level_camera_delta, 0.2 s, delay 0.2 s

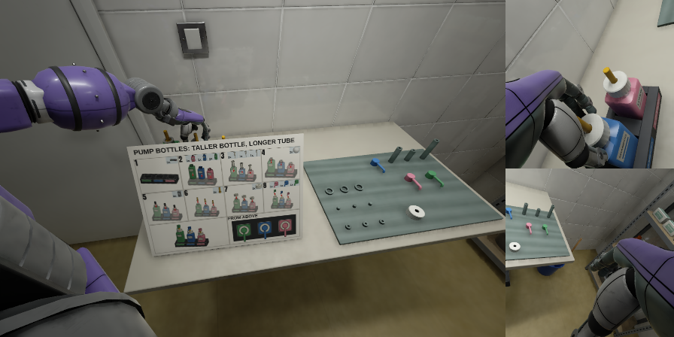R 542 149 -27, 0 100 0, 60 0 80, 96, tips 15 -12 123, 21 106 124, 4 106 125, -13 107 122. L -184 411 522, -1 100 -1, -61 -1 -79, 47, tips 15 -16 125, 24 -78 126, 6 -78 126, -10 -40 66. Base. Head 37 46. Camera 558, 0 71 70, 100 0 0

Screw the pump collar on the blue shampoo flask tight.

R500500500 L501499501501429499501t500500500i500500500m500500500r500500499
